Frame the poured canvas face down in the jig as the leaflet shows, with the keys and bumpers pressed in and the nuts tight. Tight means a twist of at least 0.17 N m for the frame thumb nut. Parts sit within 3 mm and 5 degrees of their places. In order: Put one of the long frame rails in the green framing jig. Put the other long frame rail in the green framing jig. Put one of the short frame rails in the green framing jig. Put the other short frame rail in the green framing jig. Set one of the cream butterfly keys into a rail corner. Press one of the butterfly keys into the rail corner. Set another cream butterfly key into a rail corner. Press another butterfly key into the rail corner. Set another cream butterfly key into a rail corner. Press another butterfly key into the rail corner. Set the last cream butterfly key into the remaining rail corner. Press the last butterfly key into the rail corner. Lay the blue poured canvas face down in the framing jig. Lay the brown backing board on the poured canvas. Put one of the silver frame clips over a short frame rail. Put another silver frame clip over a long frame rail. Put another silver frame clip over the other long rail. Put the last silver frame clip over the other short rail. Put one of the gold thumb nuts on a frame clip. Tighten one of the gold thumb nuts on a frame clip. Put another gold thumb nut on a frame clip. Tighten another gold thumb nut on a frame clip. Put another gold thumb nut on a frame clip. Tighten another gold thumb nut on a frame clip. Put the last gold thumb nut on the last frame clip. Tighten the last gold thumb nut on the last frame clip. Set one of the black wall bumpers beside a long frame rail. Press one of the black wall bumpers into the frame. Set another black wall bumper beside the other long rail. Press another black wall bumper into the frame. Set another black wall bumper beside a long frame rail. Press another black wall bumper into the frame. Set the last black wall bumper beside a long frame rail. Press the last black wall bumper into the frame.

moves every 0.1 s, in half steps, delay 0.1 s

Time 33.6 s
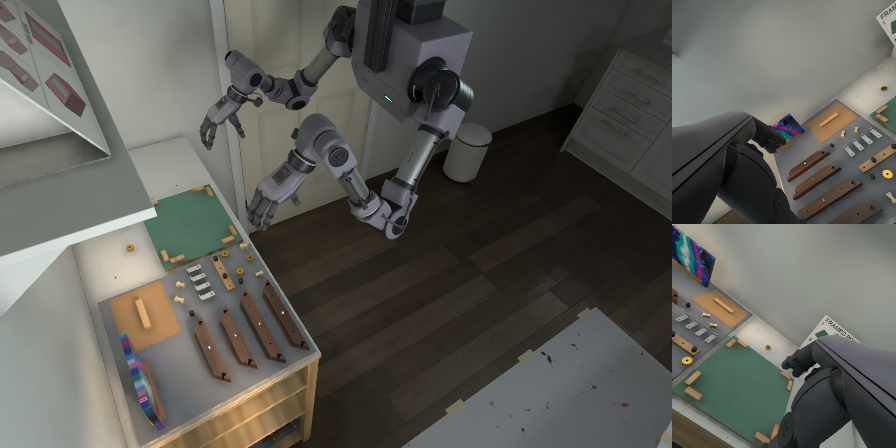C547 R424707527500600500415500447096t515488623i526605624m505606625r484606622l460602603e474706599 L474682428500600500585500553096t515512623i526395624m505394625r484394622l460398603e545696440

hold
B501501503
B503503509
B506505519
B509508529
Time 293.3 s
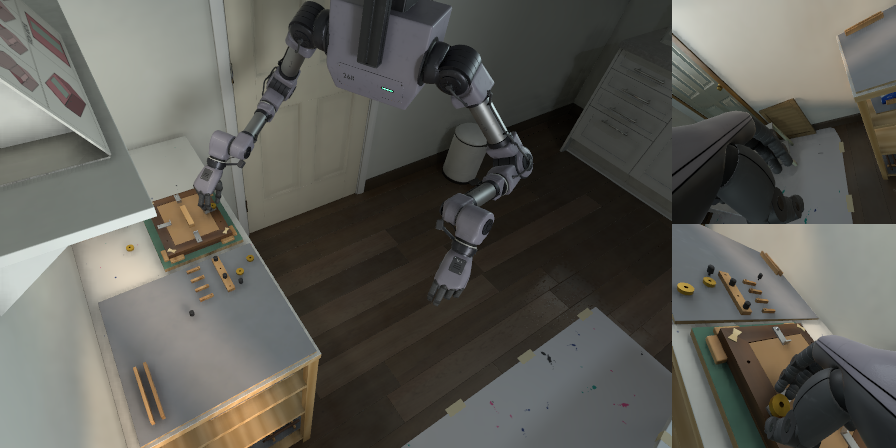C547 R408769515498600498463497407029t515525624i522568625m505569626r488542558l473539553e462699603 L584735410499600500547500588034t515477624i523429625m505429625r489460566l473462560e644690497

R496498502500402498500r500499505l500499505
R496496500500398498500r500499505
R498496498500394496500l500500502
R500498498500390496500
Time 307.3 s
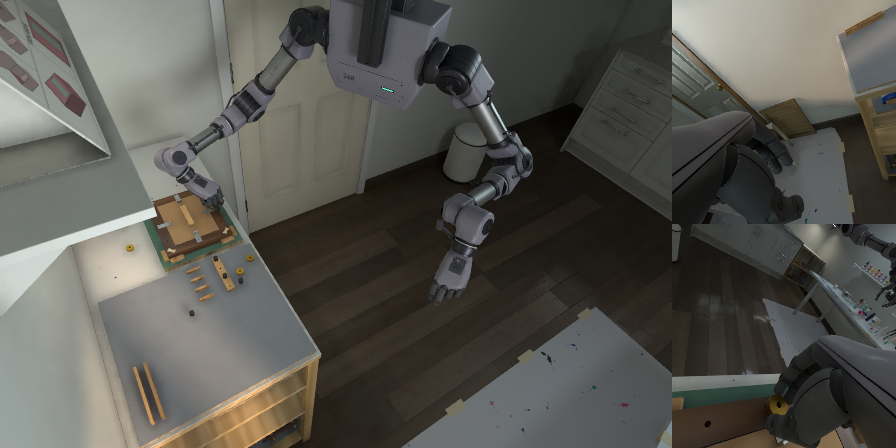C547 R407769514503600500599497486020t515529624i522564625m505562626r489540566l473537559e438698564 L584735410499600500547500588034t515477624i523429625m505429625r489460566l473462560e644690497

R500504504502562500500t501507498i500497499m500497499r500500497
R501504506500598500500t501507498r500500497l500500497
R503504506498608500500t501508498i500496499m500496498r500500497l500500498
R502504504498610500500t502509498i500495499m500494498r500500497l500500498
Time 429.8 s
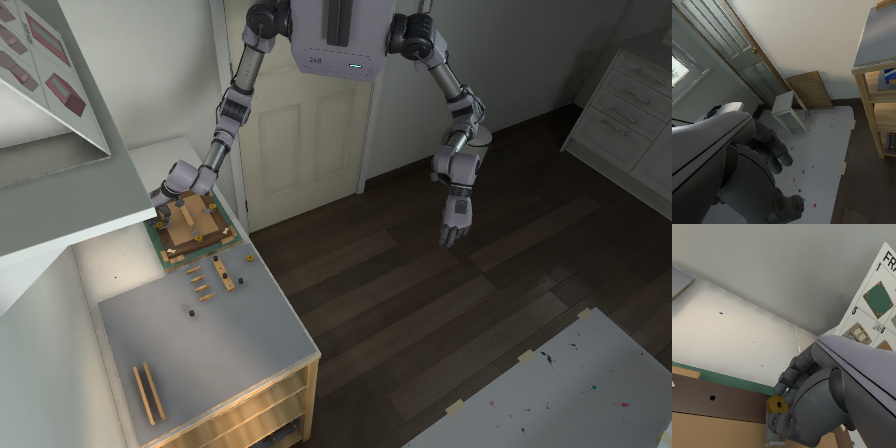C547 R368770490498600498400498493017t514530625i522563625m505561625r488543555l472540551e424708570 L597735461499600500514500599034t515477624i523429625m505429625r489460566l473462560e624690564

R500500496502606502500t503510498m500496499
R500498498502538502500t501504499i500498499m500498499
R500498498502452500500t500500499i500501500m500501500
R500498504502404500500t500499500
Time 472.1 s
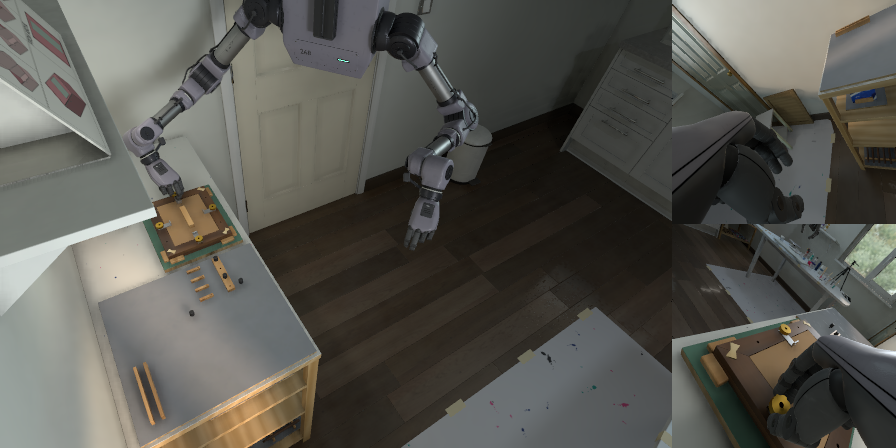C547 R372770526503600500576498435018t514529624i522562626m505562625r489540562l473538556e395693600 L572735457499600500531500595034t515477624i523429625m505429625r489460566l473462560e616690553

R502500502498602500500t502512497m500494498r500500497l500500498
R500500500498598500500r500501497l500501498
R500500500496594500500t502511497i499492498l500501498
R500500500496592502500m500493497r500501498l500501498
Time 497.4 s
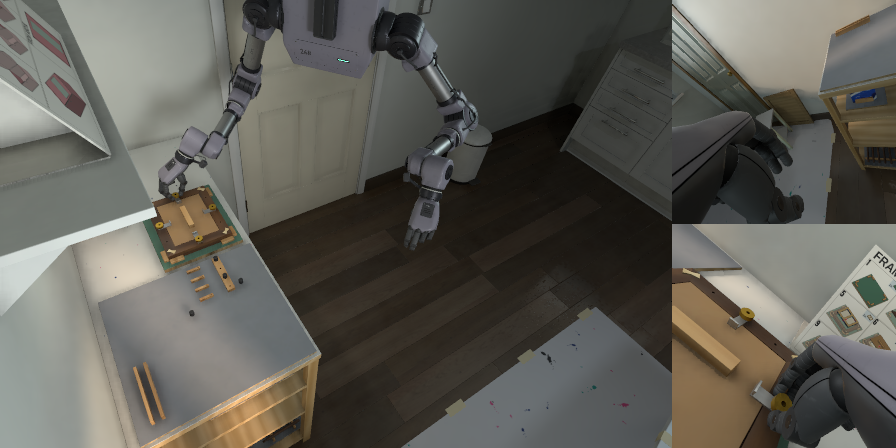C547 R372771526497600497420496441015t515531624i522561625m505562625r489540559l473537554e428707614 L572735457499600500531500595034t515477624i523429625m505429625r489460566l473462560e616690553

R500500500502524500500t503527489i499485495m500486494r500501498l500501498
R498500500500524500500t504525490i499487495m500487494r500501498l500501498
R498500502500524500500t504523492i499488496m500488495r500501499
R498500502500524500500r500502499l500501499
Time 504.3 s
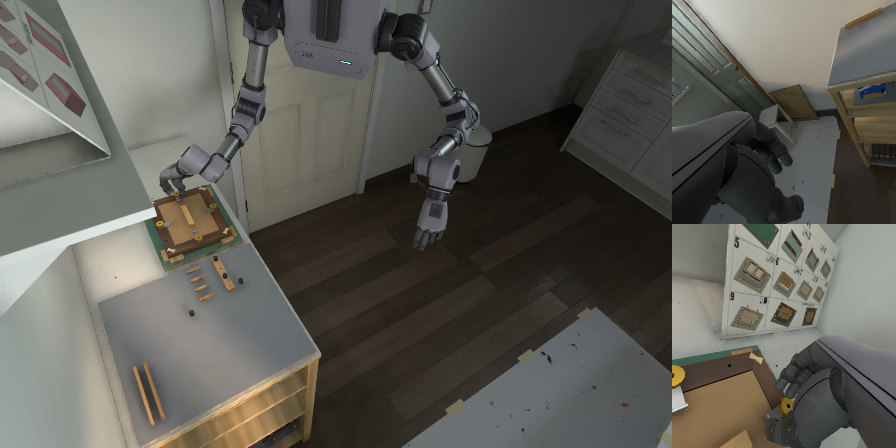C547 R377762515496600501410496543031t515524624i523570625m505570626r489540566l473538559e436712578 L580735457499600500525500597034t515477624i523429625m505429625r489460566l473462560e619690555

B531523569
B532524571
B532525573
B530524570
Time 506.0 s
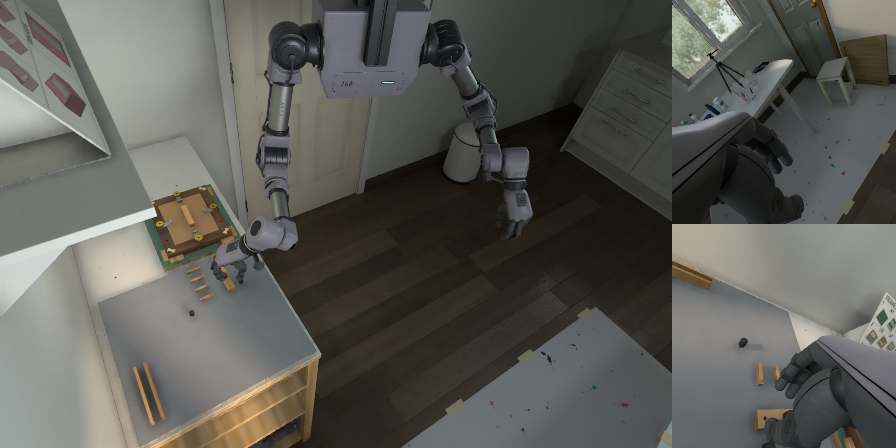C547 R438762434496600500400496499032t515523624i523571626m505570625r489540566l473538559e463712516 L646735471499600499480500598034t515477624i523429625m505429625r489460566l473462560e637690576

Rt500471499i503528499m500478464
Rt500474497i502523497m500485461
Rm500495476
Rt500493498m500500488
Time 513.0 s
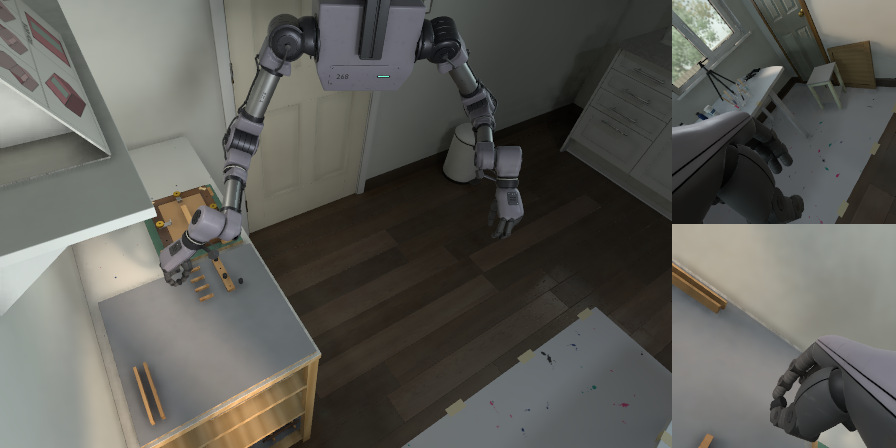C547 R399763434495600497411494454000t514536624i521558625m505545564r488542556l472540551e437705527 L637735472499600500488500599034t515477624i523429625m505429625r489460566l473462560e637690579

B475502474
hold
hold
hold
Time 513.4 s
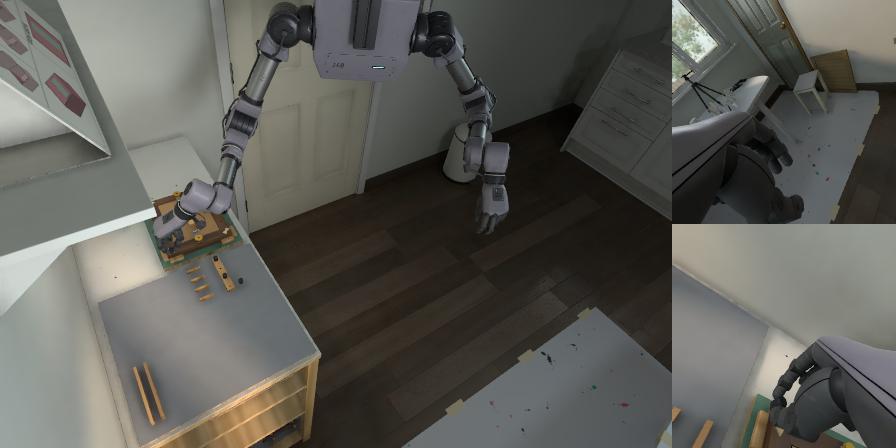C547 R388763458495600497408494462000t515536624i521558625m505545563r488543556l472540551e434705547 L629735476499600500497500600034t515477624i523429625m505429625r489460566l473462560e638690581

hold
hold
hold
R495494511500506500500
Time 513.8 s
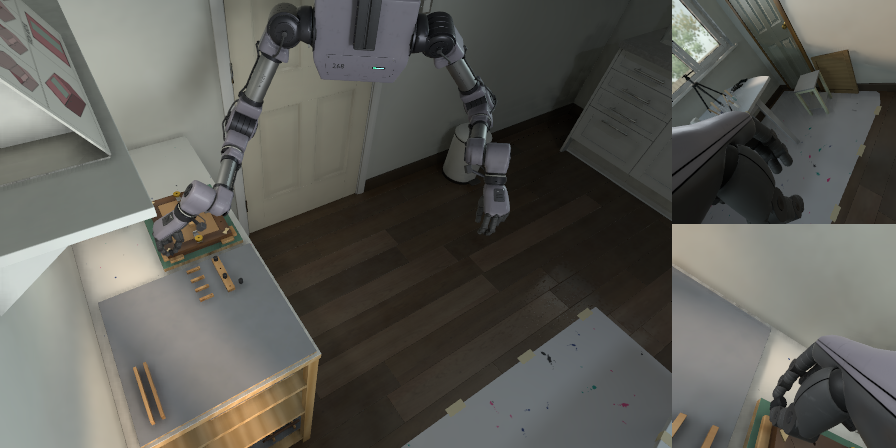C547 R388763456494600497408494462000t515536624i521558625m505545563r488543556l472540551e434705546 L629735475499600500496500600034t515477624i523429625m505429625r489460566l473462560e638690581

R488490525500514502500
R478494544500524504500
R468502560502532504500
R462514564502534504500
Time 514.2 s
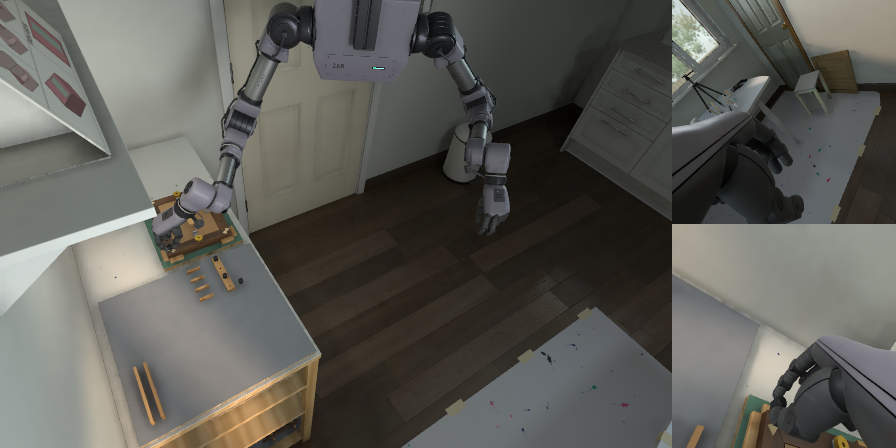C547 R386761461493600498404493471000t515536624i521558625m505545563r488543556l472540551e432704549 L629735475499600500496500600034t515477624i523429625m505429625r489460566l473462560e638690581

R464526560502532502500
R476530545502524502500
R485524528502516502500
R493514511
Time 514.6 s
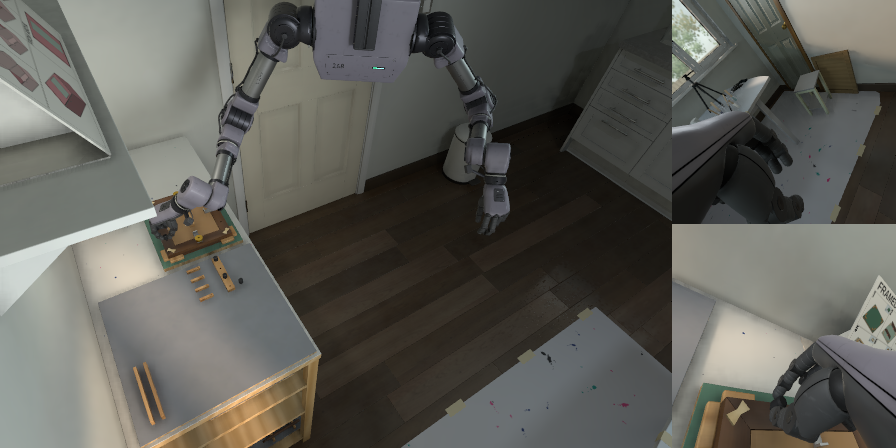C547 R379766474491600501401491493000t515536624i521558625m505545563r488543556l472540551e430704552 L629735475499600500496500600034t515477624i523429625m505429625r489460566l473462560e638690581

hold
hold
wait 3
R502500498
hold
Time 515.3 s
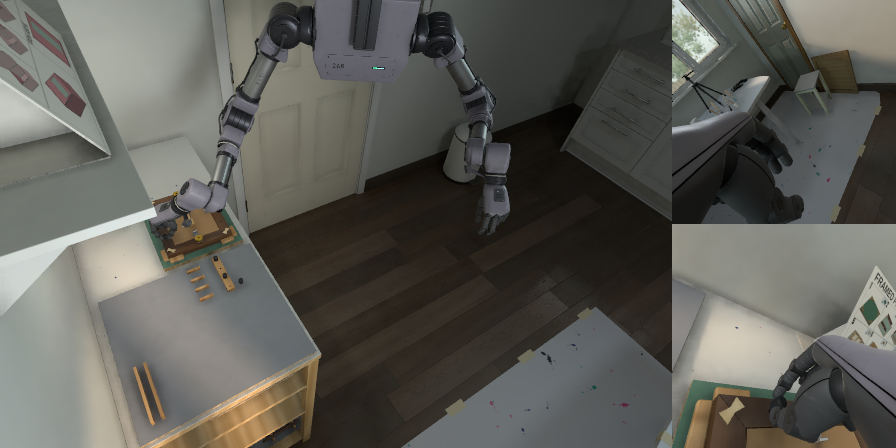C547 R378768475491600502400491496000t515536624i521558625m505545563r488543556l472540551e430704552 L629735475499600500496500600034t515477624i523429625m505429625r489460566l473462560e638690581

hold
hold
R500502502500500502500
R500504504500500504500
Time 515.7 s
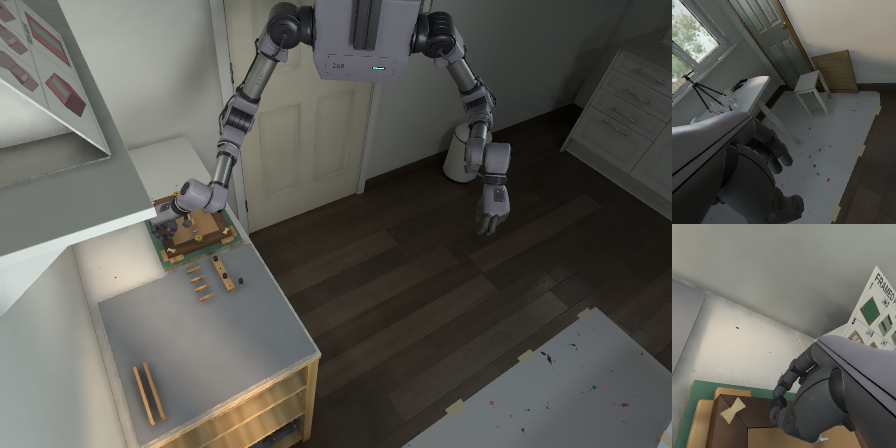C547 R378768475490600502401491496000t515536624i521558625m505545563r488543556l472540551e430704552 L629735475499600500496500600034t515477624i523429625m505429625r489460566l473462560e638690581

R500506504500500504500
R500506502
R500504500
R498504500
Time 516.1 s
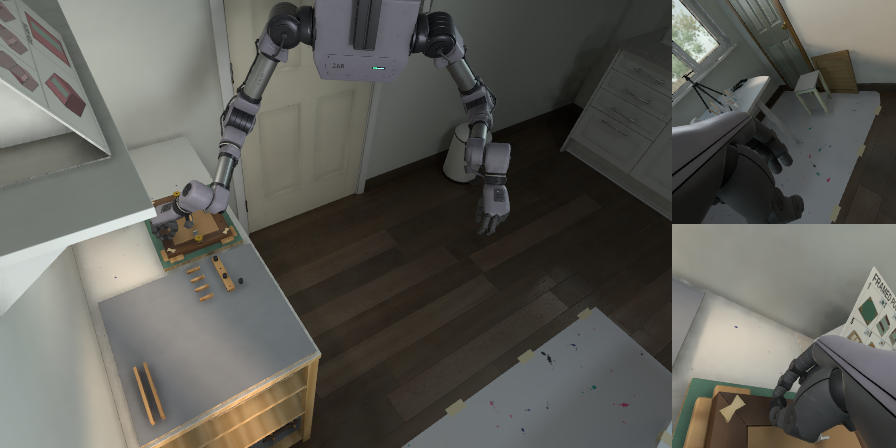C547 R378769475488599502401488496000t515536624i521558625m505545563r488543556l472540551e431704552 L629735475499600500496500600034t515477624i523429625m505429625r489460566l473462560e638690581

R500506500
R500508500
hold
hold
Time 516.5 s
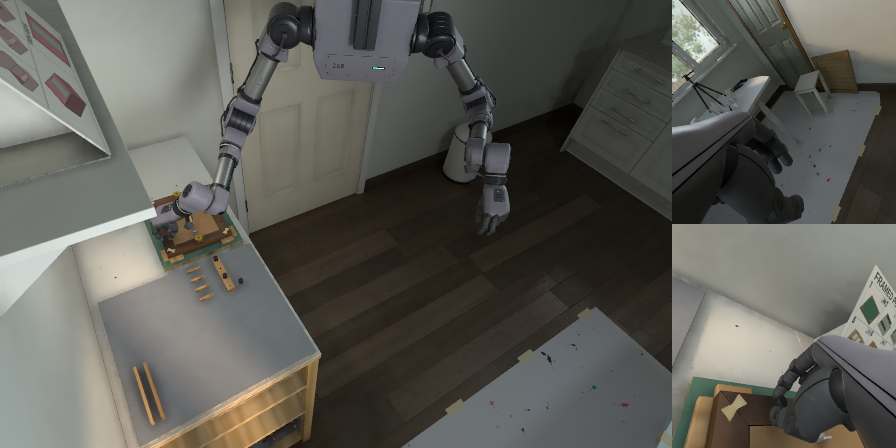C547 R378770475488599502401488496000t515536624i521558625m505545563r488543556l472540551e432704551 L629735475499600500496500600034t515477624i523429625m505429625r489460566l473462560e638690581

hold
R500506502496500500500t504517494i499483493m500500501r500500501
R500510504492500499500t505523491i498477489
R501514506i498477489
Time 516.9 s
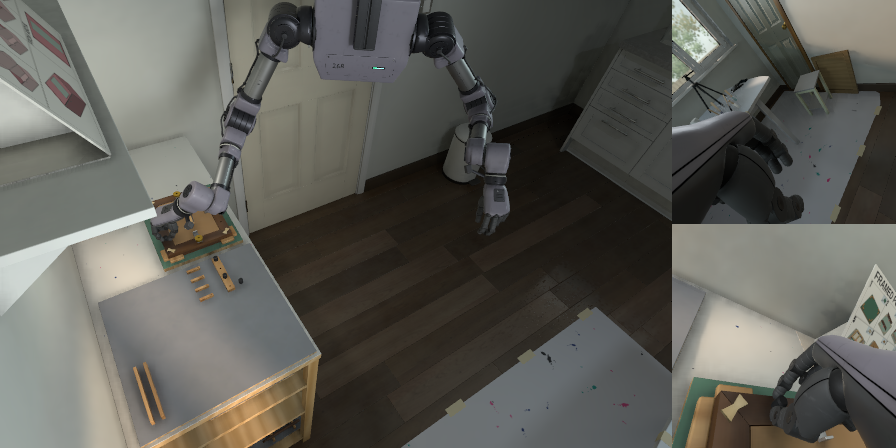C547 R378770475488599500401488496000t515537624i521558625m505545563r488543556l472540551e432705552 L629735475499600500496500600034t515477624i523429625m505429625r489460566l473462560e638690581

R498514504t505523491m500500499r500500499
R500516504t505523490
R500518504t506523490
R501520506
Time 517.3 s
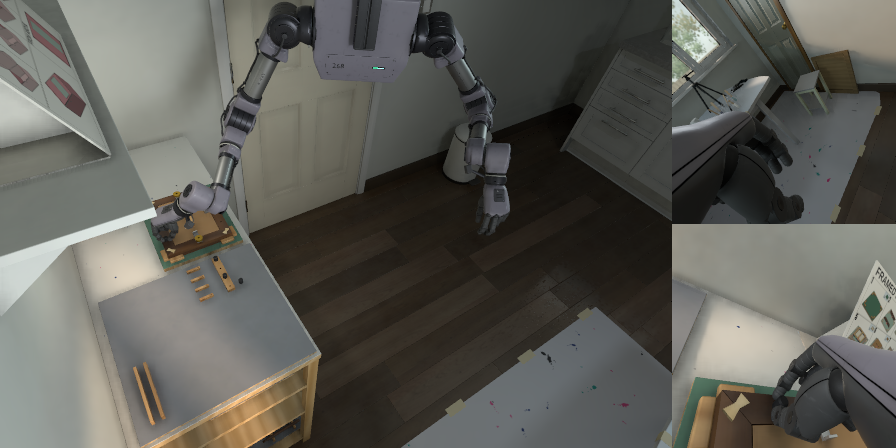C547 R378771475489599498401489496000t513538623i521557625m505545563r488543556l472540551e431704553 L629735475499600500496500600034t515477624i523429625m505429625r489460566l473462560e638690581

R501524506t504523491
hold
R499522508t504517494i499483493
R499516510t503505499i500494498
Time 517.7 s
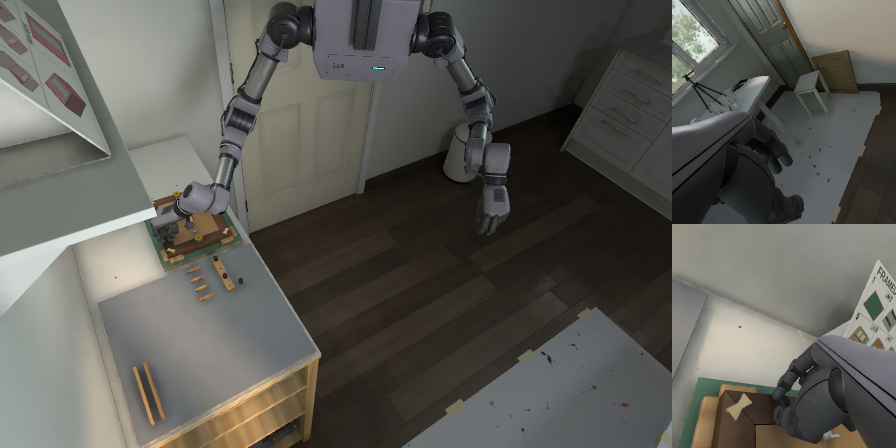C547 R378771474489599498401489496000t511539622i521556624m505545562r488543555l472540551e432705553 L629735475499600499496501600034t515477624i523429625m505429625r489460566l473462560e638690581

R497510512t502498501i500502501
R497508512i500502500
R499508510t501498500i500502500
R499498508t500497500
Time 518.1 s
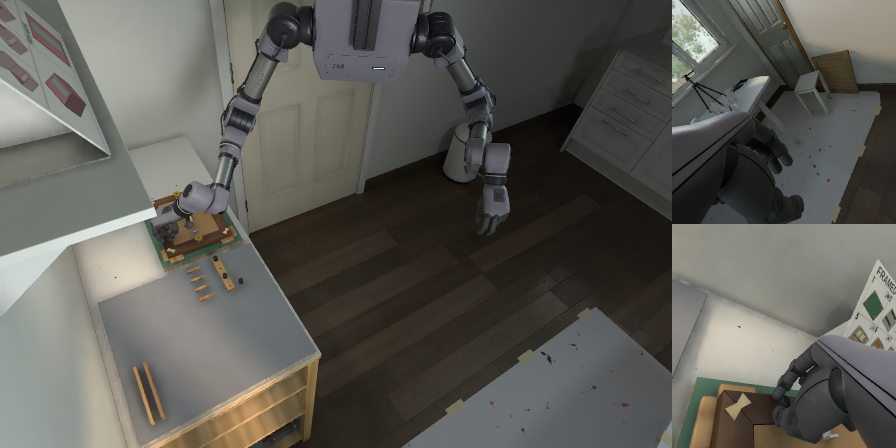C547 R378771475489599498401489496000t512538623i521558625m505545562r488543555l472540551e431705553 L629735475499600499496501600034t515477624i523429625m505429625r489460566l473462560e638690581

R499488508t500495500i500503500
R498478504t500495500i500503500
R500474500t500498500i500503500
R500482498t501498501i500501500m500499502r500499502l500499502
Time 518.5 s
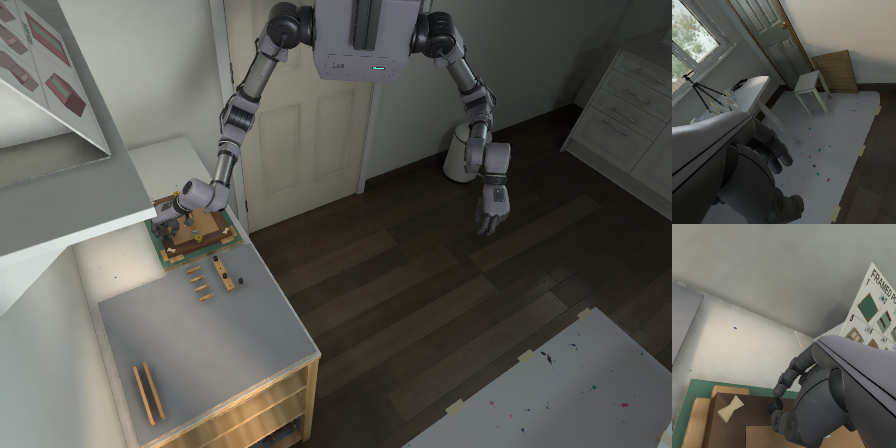C547 R378768476489599499401489497005t512533623i522562625m505545562r488543555l472540551e430704554 L629735475499600500497500600034t515477624i523429625m505429625r489460566l473462560e638690581

R500494500t502498501m500499506r500499505l500499504
Rt502498501i500501500m500500507r500499506l500499504
Rm500500506r500499505l500499505
R500500500m500500506r500499505l500499504
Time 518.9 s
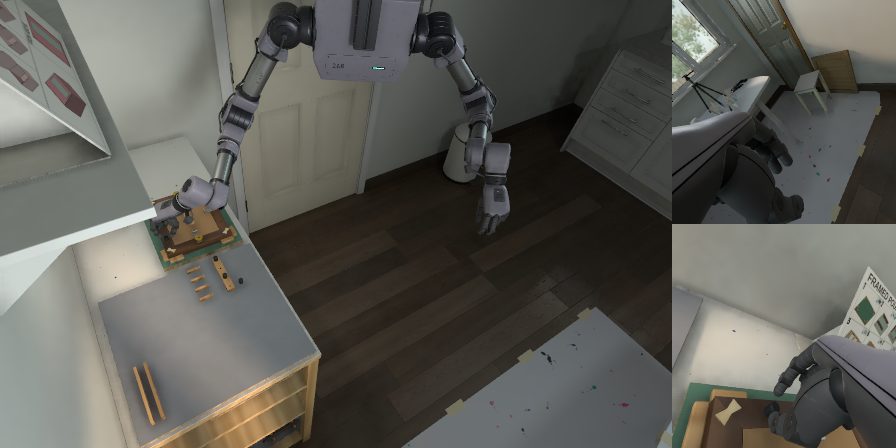C547 R378767476489599499401489497008t514530624i522563625m505544569r488542561l473539555e429704555 L629735475499600500496500600034t515477624i523429625m505429625r489460566l473462560e638690581

R500494502t501499500r500499504l500499503
R501490506t501501500m500500503r500499503l500500502
Rt500504500i499497500
R500498502
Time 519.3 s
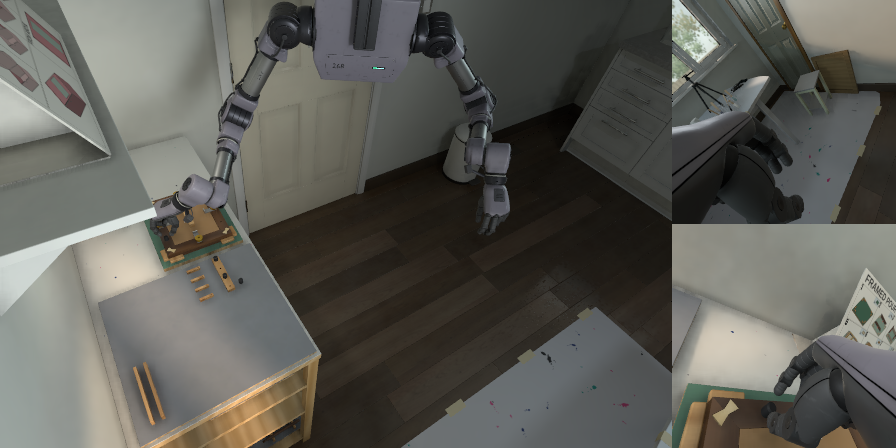C547 R378765477489599499401489497008t515530624i522563625m505544574r489540566l473538559e429703556 L629735475499600500496500600034t515477624i523429625m505429625r489460566l473462560e638690581

Rt500503500i500497500
Rt500503500i500496500
Rt500503500
Rt500503500i500496500
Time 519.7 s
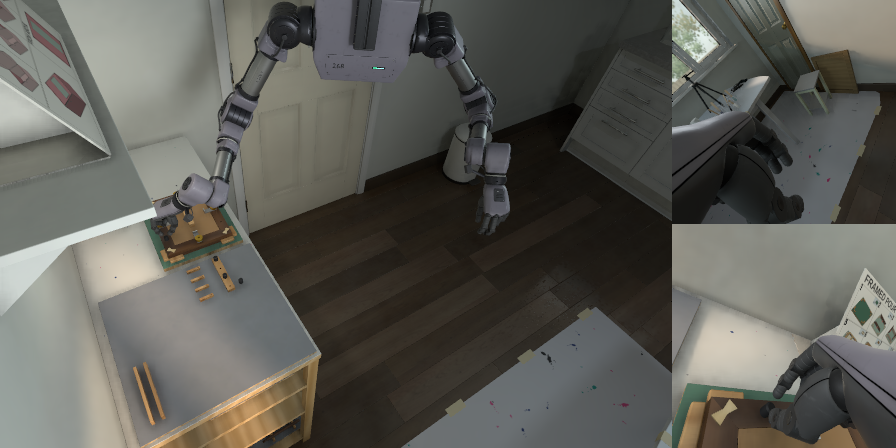C547 R378765477489599499401489497001t515535624i521559625m505544574r489540566l473538559e428703556 L629735475499600500496500600034t515477624i523429625m505429625r489460566l473462560e638690581

Rt500503500i500496500
Rt500503500i500496500
Rt500503500i500496500
Rt500503500i500496500
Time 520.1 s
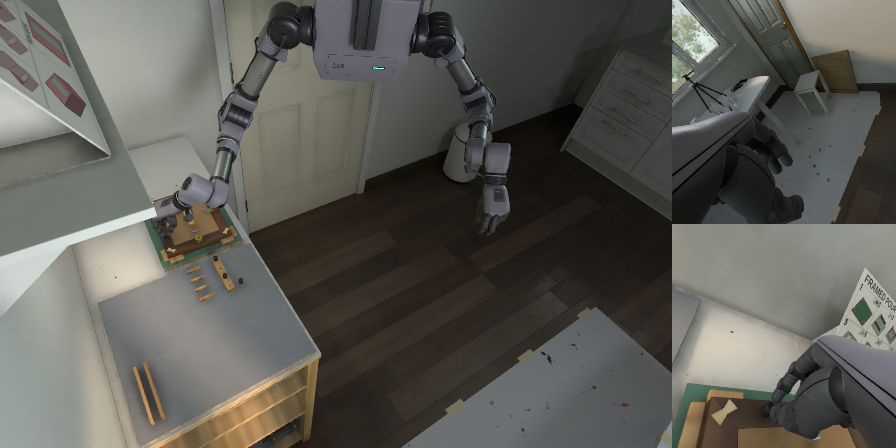C547 R378765477489599499401489497000t515539624i521554625m505544574r489540566l473538559e428703556 L629735475499600500496500600034t515477624i523429625m505429625r489460566l473462560e638690581

Rt500504500i500496500
Rt500500499i500498500
R500504500t501506498i500493497m500500499r500500499l500500499
R500508500t501512496i499487495m500500497r500500497l500500497
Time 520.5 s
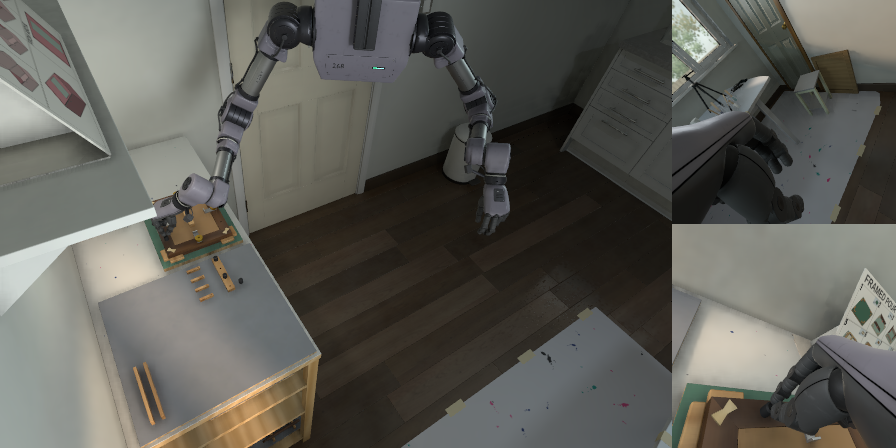C547 R378765477489599499401489497000t515540624i521551626m505544574r489540566l473538559e428703556 L629735475499600500496500600034t515477624i523429625m505429625r489460566l473462560e638690581

R500512500t502517495i499484493
R500512500m500500497r500500497l500500498
R500512502m500500497r500500497l500500498
R500514504t504514494i499484493m500500497r500500497l500500498
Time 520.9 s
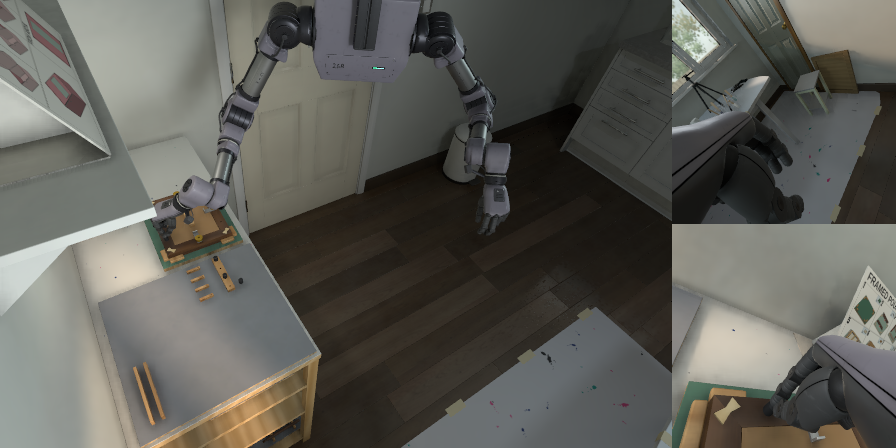C547 R378767476489599498401488497000t513543624i521549625m505544571r489540562l473538556e429704556 L629735475499600500496500600034t515477624i523429625m505429625r489460566l473462560e638690581

R502514504m500500497r500500497l500500498
R504514504t504514495i499486494m500500497r500501497l500501498
Rt503506499i500495498m500500497
Rt503504500i500499500m500500501r500501501l500501501
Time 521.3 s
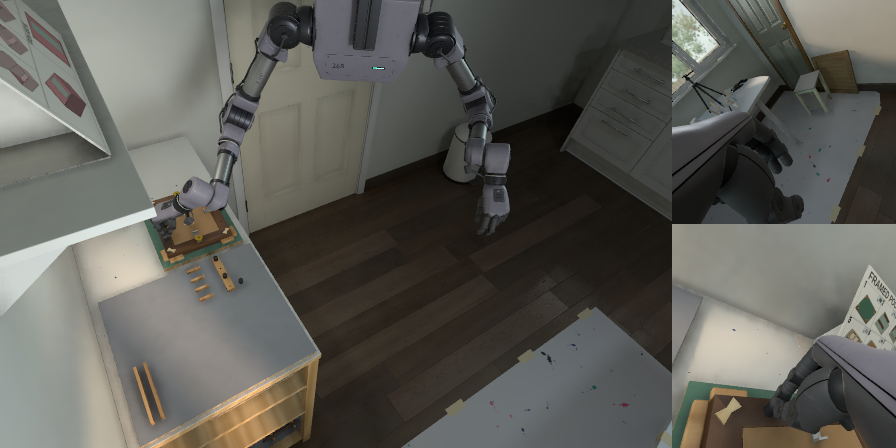C547 R378768476488599498401488497000t512542624i520548625m505544567r488541558l473539553e430704555 L629735475499600499496500600034t515477624i523429625m505429625r489460566l473462560e638690581

R503502506t502502500i500502501m500500504r500500504l500499503
R505492506t504518494i499485493
R502482504t503511496i499491496m500500503r500500503l500499502
R500474500t502497499i500504499m500500503r500499503l500500503
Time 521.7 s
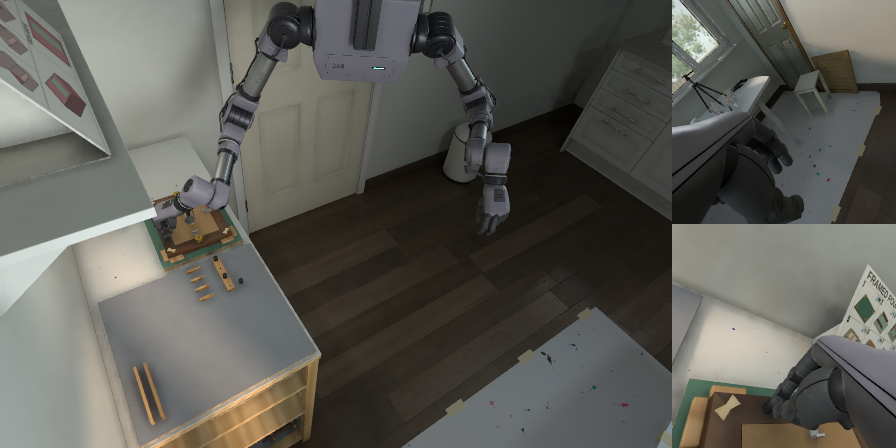C547 R378767477489599498401489497000t512543624i521549625m505544570r489541562l473538556e429704556 L629735475499600500496500600034t515477624i523429625m505429625r489460566l473462560e638690581

R500482500t503487500i502514501m500500504r500499504l500500503
Rt502487500i501514500
R500500500
hold
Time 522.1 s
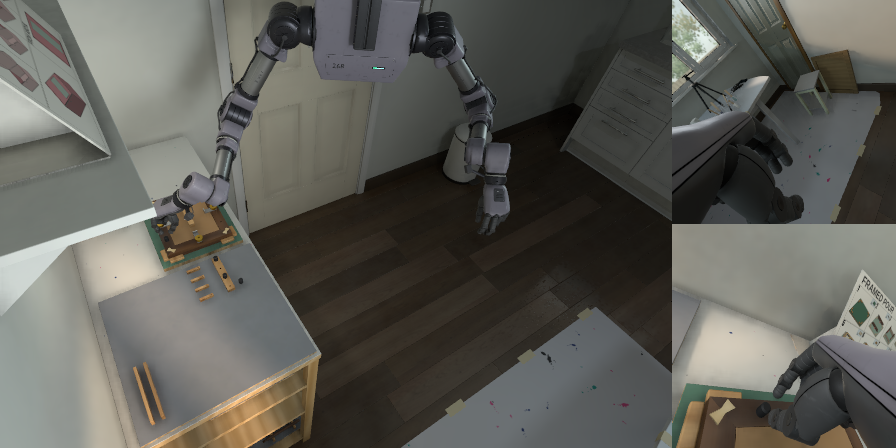C547 R378764477489599499401489497006t515531624i522562625m505544574r489540566l473538559e428703557 L629735475499600500496500600034t515477624i523429625m505429625r489460566l473462560e638690581

hold
hold
R513492493500492500500t500497500i500502500
R528484483500484500500
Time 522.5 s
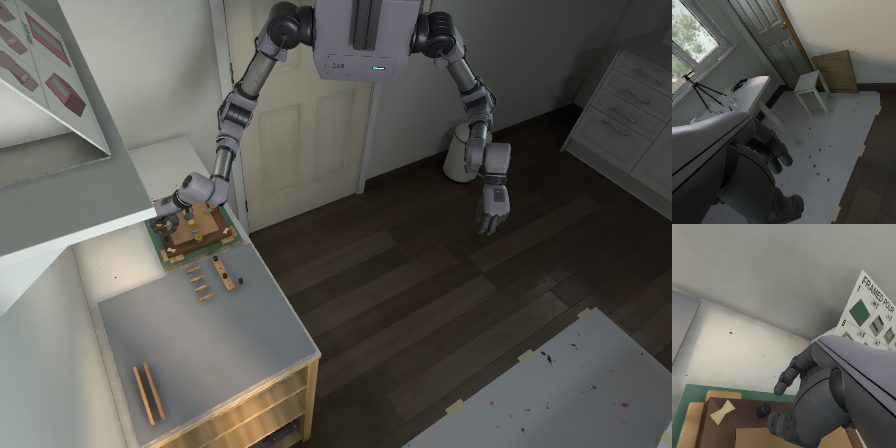C547 R379764477489599499401489496010t515529624i522564625m505544574r489540566l473538559e428703557 L629735475499600500496500600034t515477624i523429625m505429625r489460566l473462560e638690581

R554486473500472498500
R575490464500462498500
R588496459502456498500
R590502455502452498500
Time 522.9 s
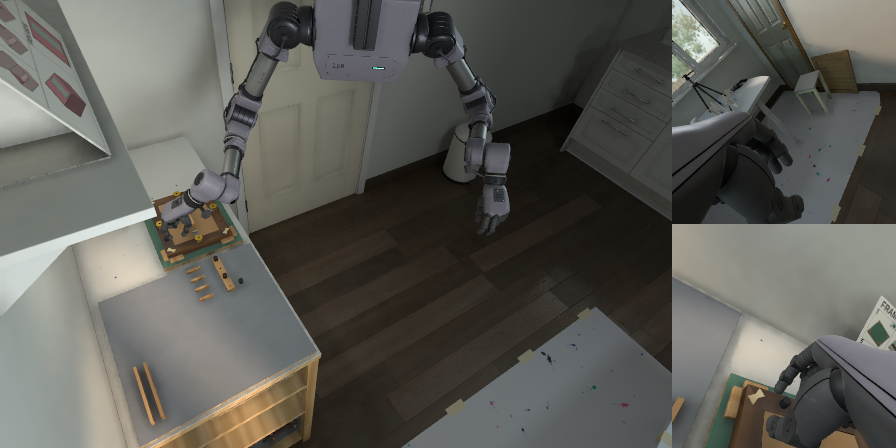C547 R392761470490599496404490473013t515527624i522566625m505544574r489540566l473538559e432705559 L629735475499600500496500600034t515477624i523429625m505429625r489460566l473462560e638690581

R590502451500452498500
R590500453500452498500
R590500453500450498500
R590498453500450498500
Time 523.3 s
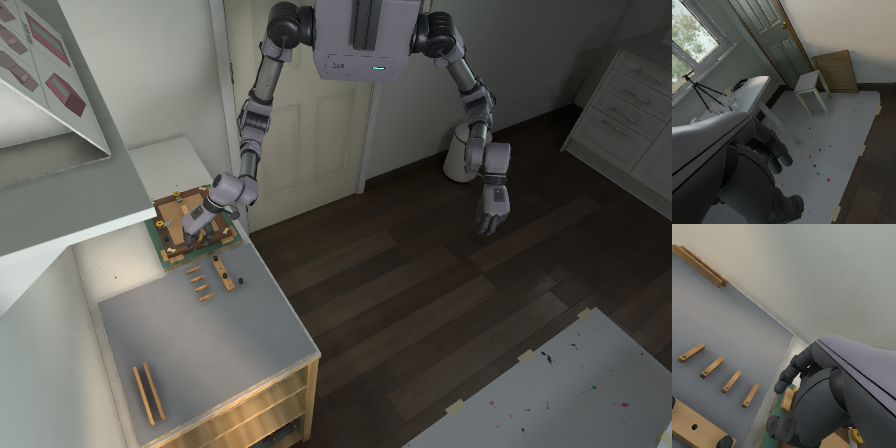C547 R409761461492600495417491445013t515527624i522566625m505544574r489540566l473538559e443709559 L629735475499600500496500600034t515477624i523429625m505429625r489460566l473462560e638690581

R590500455502452498500
R590506455502454498500
R584520455502456496500
R570532461502462498500
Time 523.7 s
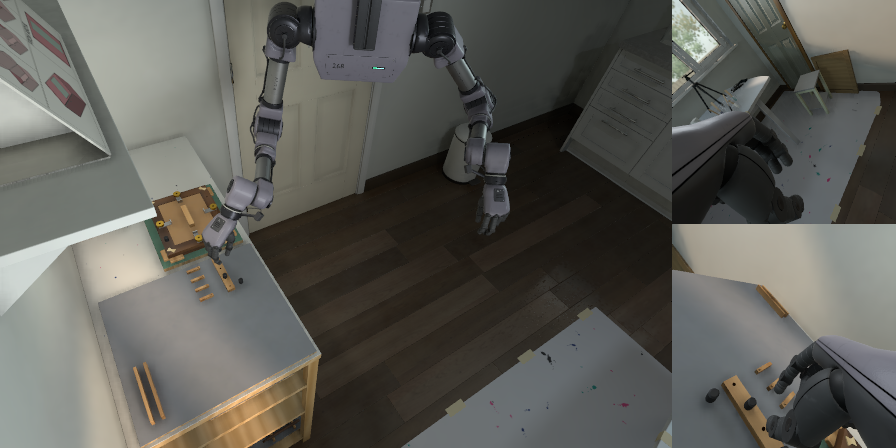C547 R431762450496600494446493416013t515527624i522566625m505544574r489540566l473538559e454712555 L629735475499600500496500600034t515477624i523429625m505429625r489460566l473462560e638690581

R551534471500470498500
R532530483500482498500
R513518493500492498500
R504506498
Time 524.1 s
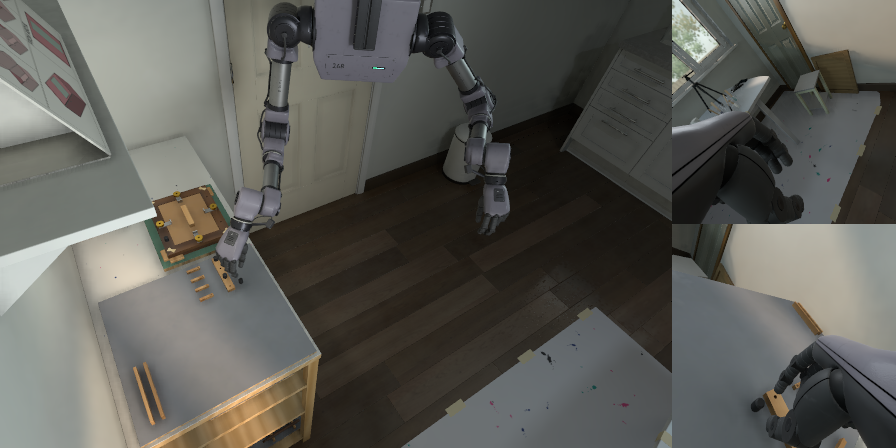C547 R441768444498600494462494408013t515527624i522566625m505544574r489540566l473538559e461713550 L629735475499600500496500600034t515477624i523429625m505429625r489460566l473462560e638690581

R500500500
R500500500500500500500
R500502500
R501508494
R503518488
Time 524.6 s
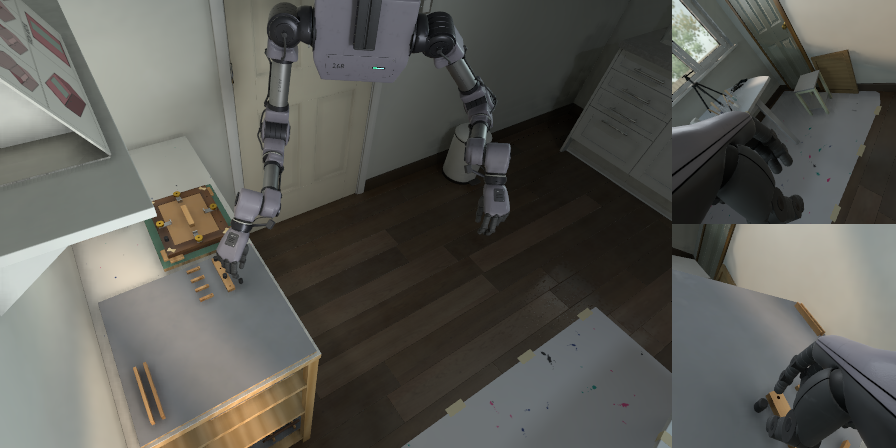C547 R441769444498600494463494407013t515527624i522566625m505544574r489540566l473538559e461713550 L629735475499600500496500600034t515477624i523429625m505429625r489460566l473462560e638690581

R505530485
R505536487
R503530494
R502518498
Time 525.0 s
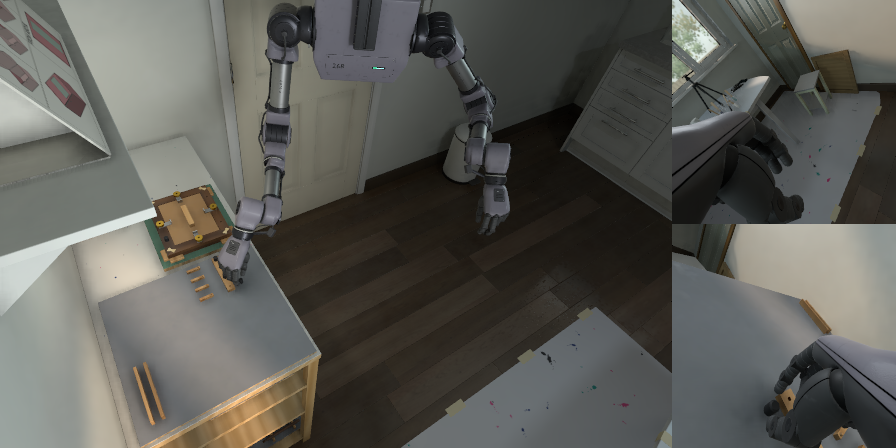C547 R442775441498600494463494407013t515527624i522566625m505544574r489540566l473538559e463712546 L629735475499600500496500600034t515477624i523429625m505429625r489460566l473462560e638690581

hold
R498502502
hold
Rt501503500i500498500
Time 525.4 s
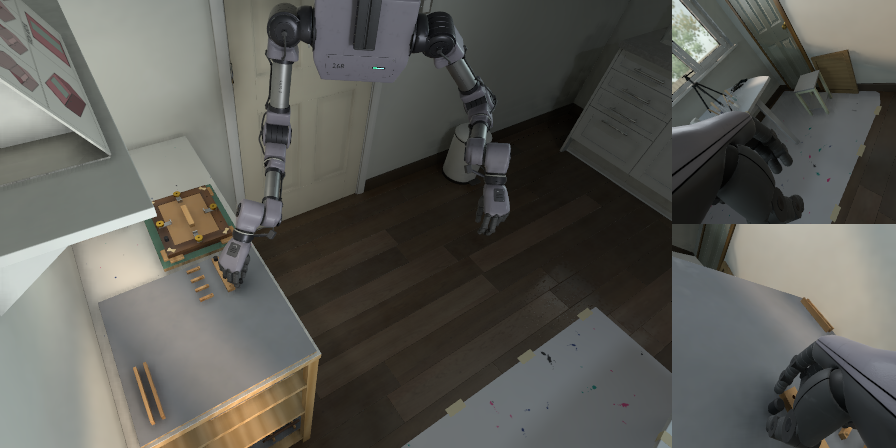C547 R442777441498600494463494407013t515527624i522566625m505544574r489540566l473538559e463712545 L629735475499600500496500600034t515477624i523429625m505429625r489460566l473462560e638690581

Rt501505500i500497500
Rt500504500
Rt500504500i500497500
Rt500503500i500497500
